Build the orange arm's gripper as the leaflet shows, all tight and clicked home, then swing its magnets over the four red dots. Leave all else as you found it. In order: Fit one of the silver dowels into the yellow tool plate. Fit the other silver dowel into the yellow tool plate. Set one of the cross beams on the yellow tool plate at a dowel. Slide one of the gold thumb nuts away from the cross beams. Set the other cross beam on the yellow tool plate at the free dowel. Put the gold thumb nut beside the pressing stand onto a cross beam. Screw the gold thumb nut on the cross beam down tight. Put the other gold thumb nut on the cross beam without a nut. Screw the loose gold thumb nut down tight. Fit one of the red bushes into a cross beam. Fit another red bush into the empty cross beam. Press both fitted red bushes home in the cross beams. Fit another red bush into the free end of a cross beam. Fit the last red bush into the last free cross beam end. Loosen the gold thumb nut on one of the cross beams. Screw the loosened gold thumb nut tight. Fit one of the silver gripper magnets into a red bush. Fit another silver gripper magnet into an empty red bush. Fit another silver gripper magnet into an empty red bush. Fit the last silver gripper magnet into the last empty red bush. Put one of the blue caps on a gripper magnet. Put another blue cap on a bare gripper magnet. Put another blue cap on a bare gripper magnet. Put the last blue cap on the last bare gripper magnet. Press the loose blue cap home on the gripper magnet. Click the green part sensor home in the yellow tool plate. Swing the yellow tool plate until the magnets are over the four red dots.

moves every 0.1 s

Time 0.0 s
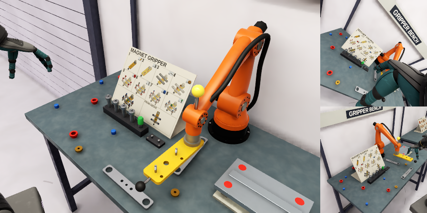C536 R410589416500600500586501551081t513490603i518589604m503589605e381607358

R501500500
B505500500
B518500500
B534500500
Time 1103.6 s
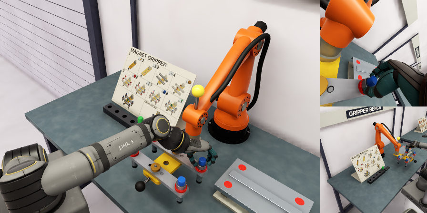C536 R537649385522597501597478510028t512518605i518559605m504559605e443603328

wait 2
Rt500503499i500498500m500497500
Rt500502500i500496500m500495500
Rt500501500
Ri500496500m500495500
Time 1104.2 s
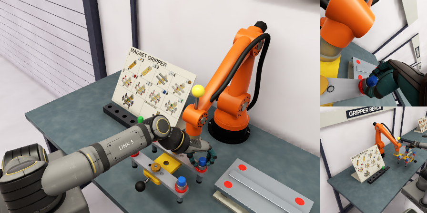C536 R538649385522597501597478510024t512518605i518555605m504555605e443603328

Ri500496500m500495500
Ri500496500m500495500
Rt500505499i500499499m500499499
Rt501510498i500497499m500499499
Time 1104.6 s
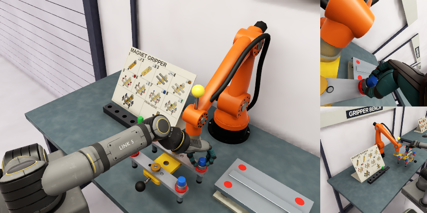C536 R538649385522597501597478510022t512518605i518553605m503552605e443603328

Ri500498499
Rt501510498i500497499m500497499
Ri500496499m500496499
Rt501511498i500495499
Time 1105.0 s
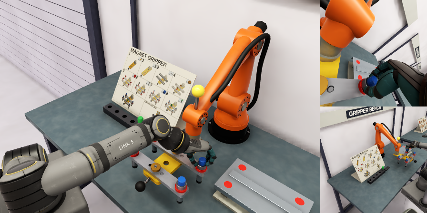C536 R538649385522597501597478510021t513519604i518553605m503553605e443603328

Rt501512498m500495498
Rt501513497i499495499
Rt501514497i499494498
Rt501515497i499493498m501494498
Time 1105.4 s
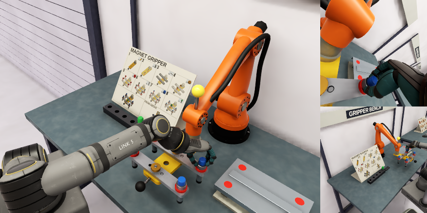C536 R538649385522597501597478510020t513520605i518552605m503553606e443603328

Rt501516496
hold
Rt501518495i500491497m500493497
hold
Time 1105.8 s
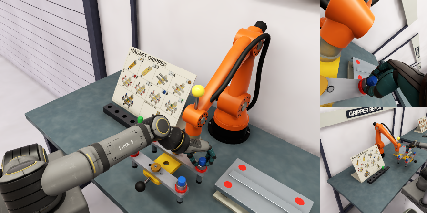C536 R537649385522597501597478510020t513520605i518552605m503553606e443603328

R501501501500500499500
R500501501501500498500
R500501501501500497500
R500501501501500497500
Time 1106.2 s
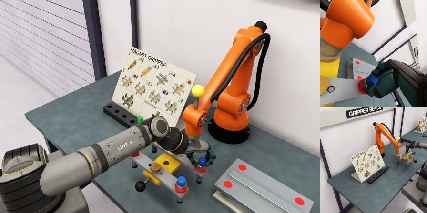C536 R537649385524597502597476509020t513520605i518552605m503553606e442603327

R500501501500500496500
R500501501500500496500
R500501500500500495500
R500501500500500495500
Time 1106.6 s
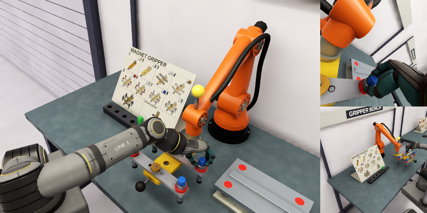C536 R537649385529596502595470509019t512521604i518552605m503553606e441603327

R500501500501500495500
R500501500501500496500m501492496
R501501500501500496500
R501501500
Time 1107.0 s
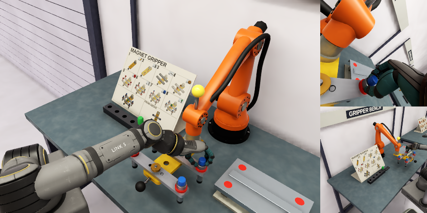C536 R537649385534594503594466509019t512521604i519552605m503554606e440604326

R501501500500500498500
hold
R502501501500500499500
hold
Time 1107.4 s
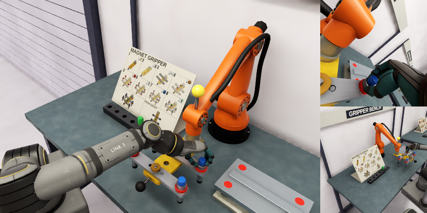C536 R537649385535594503593465509019t512521604i519552605m503554606e440604325

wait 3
R502500500500500499500t503516496m501491496
R501501500500500498500
R501500500500500497500
R500501501500500496500
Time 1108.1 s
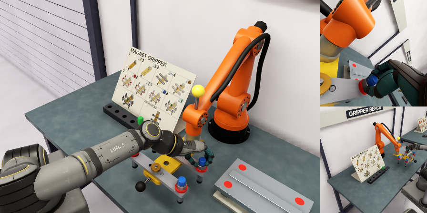C536 R537649385536593503593464509019t512521604i519553605m504554606e440604325

R500501501500500496500
R500501501501500496500
R500501501501500495500
R500500501501500495500
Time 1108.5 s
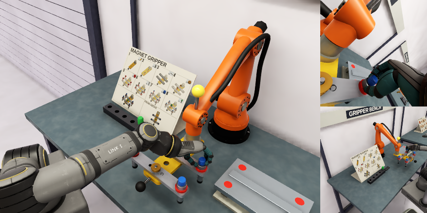C536 R537649385540591503591460508019t512521604i519553605m504553606e439605324

R501500501500500495500
R501500501500500495500
R501500500501500495500
R501500500501500495500
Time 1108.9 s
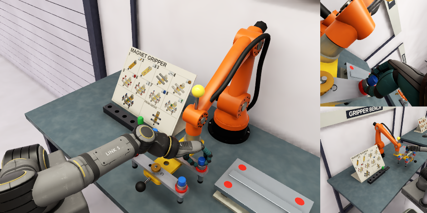C536 R537649386544590503589455508019t512521604i519553605m504553606e439606323

R501500501501500495500t504516496i498490496
R501501501
R502501501500500497500
R502500501i499490497
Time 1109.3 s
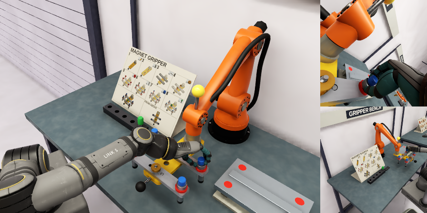C536 R536649386548587504587452508019t512521604i517553605m504553605e438607322

R502500501500500498500
hold
hold
hold
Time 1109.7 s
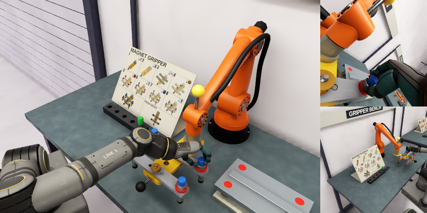C536 R536649385549587504587451508019t512521604i517553605m504553605e438608322

hold
hold
Rm500492496
hold
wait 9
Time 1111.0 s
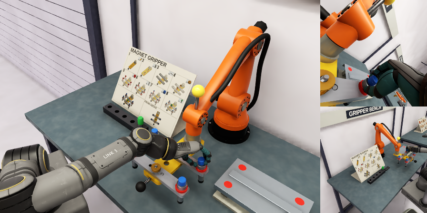C536 R536649385549587504587451508019t512521604i517553605m503552605e438608322

hold
hold
hold
hold
Ri500489496
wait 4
Rt502509498i499494498m501496498
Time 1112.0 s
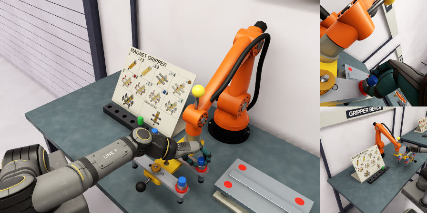C536 R536649385549587504587451508019t512521604i518553605m503552605e438608322

Rt500501500i500499500m500499500
Rt500499500i500501500m500501500
Rt500499500i500502500m500502500
Rt500499500i500502500m500502500
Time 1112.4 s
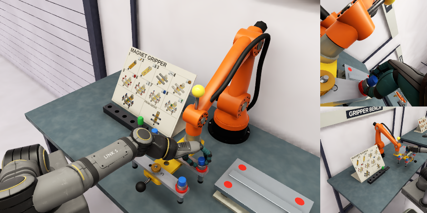C536 R537649386549587504586450508024t512518605i518555606m503554606e438608322

Rt500498500i500502500m500502500
Rt501493500i500510500m500510499
Rt501491500i500511500m500513499
Rt501494500i499508500m500509500
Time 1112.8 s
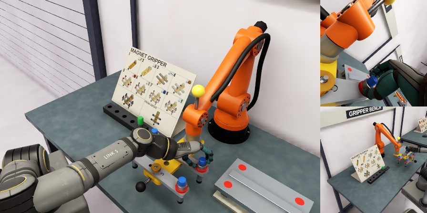C536 R537649386550587504586450508033t512515605i518560606m503560605e438608322

Rt500499500m500503500
Rt500502500
hold
hold
Rt500501500
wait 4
R501497500500500501500
R501494500500500503500
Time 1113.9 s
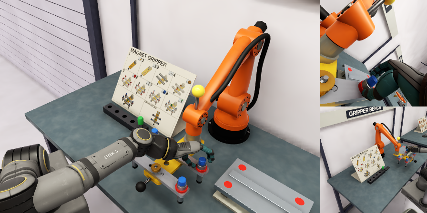C536 R537649386550587504586450508040t513513605i517566606m503566605e438608322

R501489499499500505500
R500486499499500506500
R500482499499500507500
R500481501499500508500
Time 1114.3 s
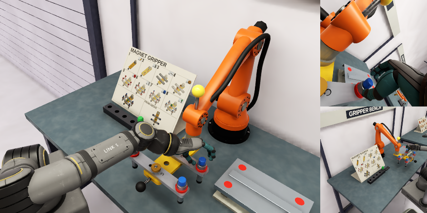C536 R536645385544590503589456508040t513513605i517566606m503566605e437604324

R500482500499500510500
R498484499499499511500
R496487498499498513500
R494489497499498513500
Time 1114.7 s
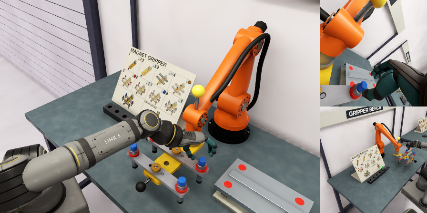C536 R536639385533594502594467510040t513513605i517566606m503566605e436600327

R494491497499498514500
R493492496498498514500
R493492496498497514500
R493493495498497514500
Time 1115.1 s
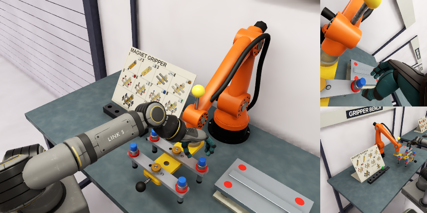C536 R533636383518598501598482512040t513513605i517566606m503566605e438599328

R492494495498497515500
R491495494498497515500
R490497494498497514500
R490498494498497514500
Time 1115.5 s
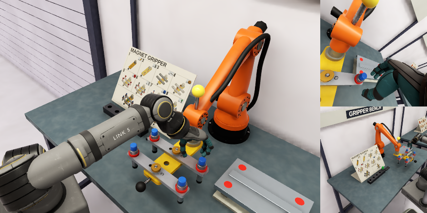C536 R529635381501600499599499516040t513513605i517566606m503566605e440600329

R491499495498498512500
R492499496498498510500e508503502
R494499498499499507500
R496499499499499505500
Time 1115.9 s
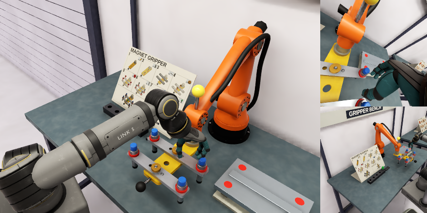C536 R526634380489599497598511519040t513513605i517566606m503566605e443601329

hold
hold
R501500500500500501500
hold
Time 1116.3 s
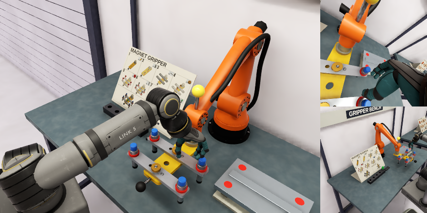C536 R525634379487599497597514519040t513513605i517566606m503566605e443601330

hold
hold
hold
Rt513505500i501508500m500504501
Rt535524494i502529495m500517502
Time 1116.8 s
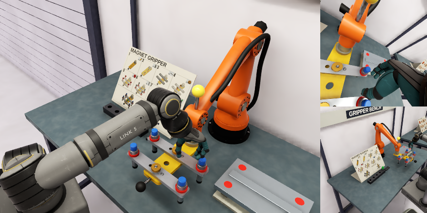C536 R525634379486599497597514519041t519515605i518569606m503568606e443601330

Rt545543481i504544485m500537498
Rt533557467i504541480m500550487
Rt506556461i503528481m501542483
Rt489538473i502514488
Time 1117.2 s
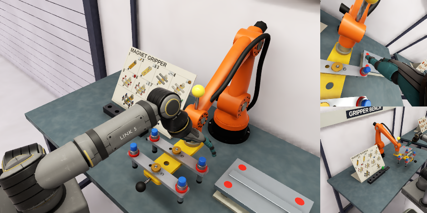C536 R525634379486599497597514519034t563567576i522613589m503615598e443601330

Rt487518488i501505496
Rt491505499i501498502m500499501
Rt494496507i501492508m500460516
Rt490489512i502482514m500420499
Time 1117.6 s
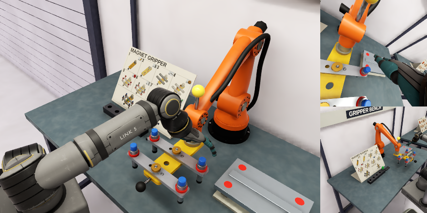C536 R525634379486599497597514519013t547583568i523614589m504604603e443601330

Rt484484513i501479514m501417465
Rt483485509i501483510m501447451
Rt487492504i500490505
Rt494496501i500495502
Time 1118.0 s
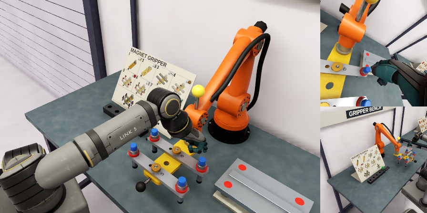C536 R525634379486599497597514519000t529568579i524594601m505533559e443601330

Rt497497501m500500494
Rt499497501m500501495
Rt500498500
Rt500499500m500500498
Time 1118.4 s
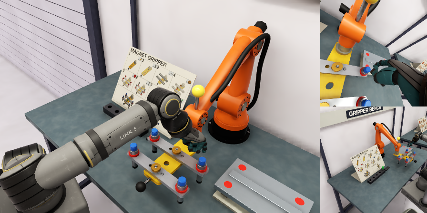C536 R525634379486599497597514519000t527566580i524592602m504534554e443601330

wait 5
R501501501
R501504501
R501507501
R500510501
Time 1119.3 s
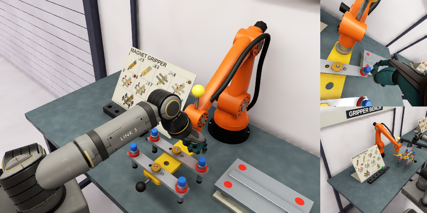C536 R525636379486599497597514519000t527566579i524592602m505534554e444601330

R500511501
R500512501
R500511501
R500509501
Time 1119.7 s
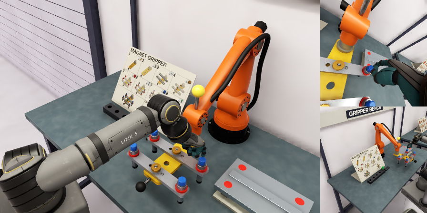C536 R525639380486599497597514519000t527566579i524592602m505534554e443602329

R500506500
R500504500
hold
hold
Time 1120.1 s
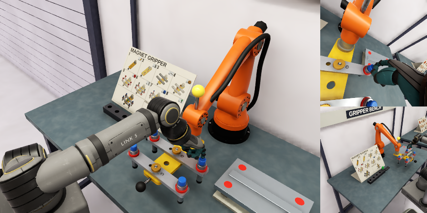C536 R525641380486599497597514519000t527566579i524592602m505534554e443602329

hold
R501501500
R500502500
R500504500
R500505501
R501505501
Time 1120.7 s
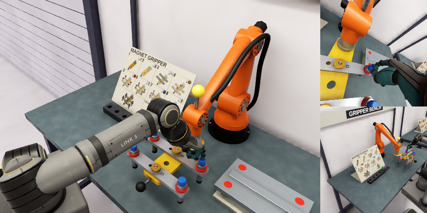C536 R525642380486599497597514519000t527566579i524592602m505534554e443602328

R501505501
R500505500i500499501
R500506500
R500507500
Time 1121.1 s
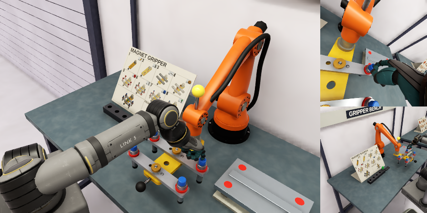C536 R525643380487599497597513519000t527566579i524593602m505534554e443603328

R501508500
hold
R501508501
hold
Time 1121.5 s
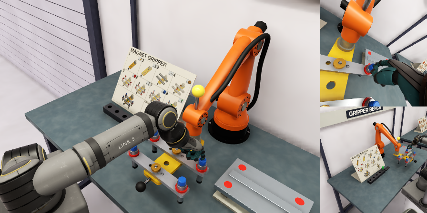C536 R525643380489599498598511519000t527566579i524593602m505534554e442603328

hold
Ri501497501
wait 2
R501508500i501497501
R501509500
R501510500
Ri501496501
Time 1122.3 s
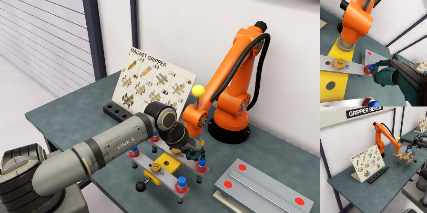C536 R525643380490599498598510519000t527566579i524593601m505534554e442603327

R501510501
hold
R501510501i501495502
Ri501496502
hold
Ri501495502
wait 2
R501507501
R500503501
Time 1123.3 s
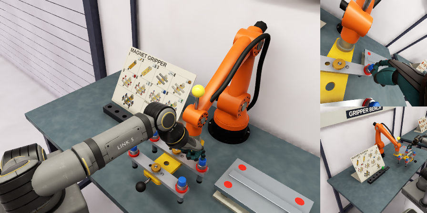C536 R525643380490600498598510519000t527566579i524592602m505534554e442603327

R500499500
R499494500
R500489500e504499504
R501484501i501497501
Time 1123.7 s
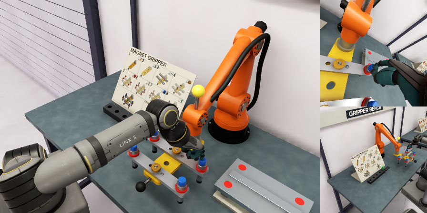C536 R525641380487599497597513519000t527566579i525589603m505534554e442602328

R504485503499500500500i500502499
R506488504500500499500i499504499
R509494505500500497500
R513498507501500496500
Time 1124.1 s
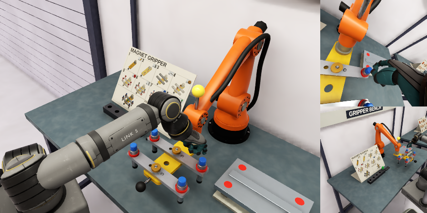C536 R526637380487599497597513519000t527566579i525591602m505534554e444601330

R516501508501500495500
R518502509501500494500
R518503509501500494500
R518503508501500494500
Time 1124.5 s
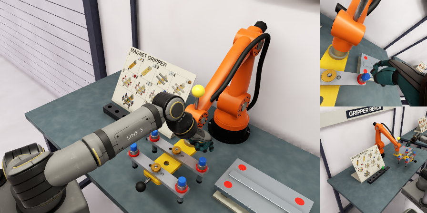C536 R532638383494600498598506519000t527565579i524592602m505534554e447602332

R515502506501500495500
R513501505501500496500
R509500504e506505501
R506500503500500498500
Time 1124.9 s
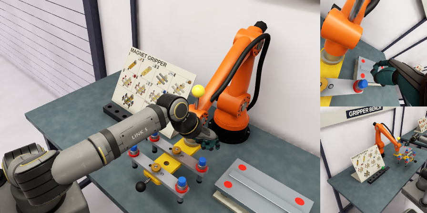C536 R537638385499600499598501519000t527565579i524592602m505534554e449602333

R504500502
R502500501
hold
hold
hold
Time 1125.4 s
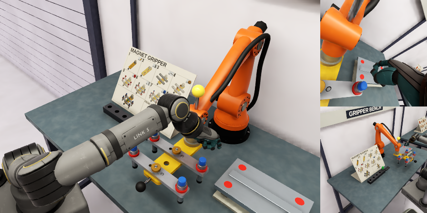C536 R538638386500600499598501519000t527565579i524592602m505534554e450603333

Rt500495506i499500500m500499503
Rt497476520i497499501m500500520
Rt492451527i495498502m499522545
Rt489438520i495497502m499550547
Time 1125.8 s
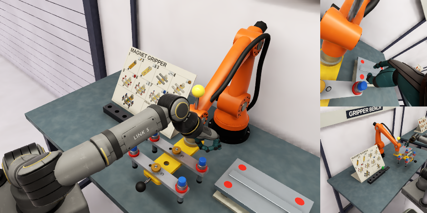C536 R538638386500600499598501519015t524537602i521592603m504538585e450603333

Rt488446507m499550532
Rt491463498m500536510
Rm500519500
hold
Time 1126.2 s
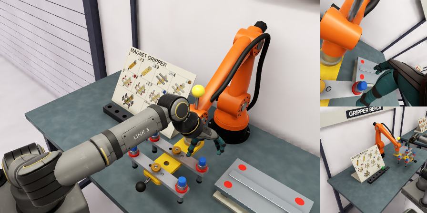C536 R538638386500600499598501519081t513491604i518589604m504586605e450603333

Rt499500500m500502500
Rt499509501i500494501m500491500
R500501501t500515501i500489501m500488500
R500502501i500488501m500488500
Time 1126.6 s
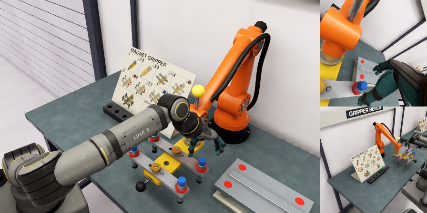C536 R538638386500600499598501519066t513501605i518581605m504579605e450603333

R500503501t500510500i500488500m500488500
R500503501t500510500i500489500m500488500
R500504501t500506500i500489500m500490500
R500505501t500505500i500496500m500495500
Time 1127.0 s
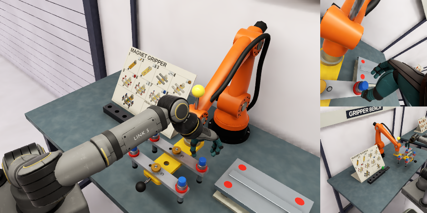C536 R538639386500600499598501519043t513511605i518568606m504566605e450603333

R500505500t500503500i500495500m500497500
R500505500t500503500
R500504500t500499500i500499500
R500503501t500505499i500496499m500498499
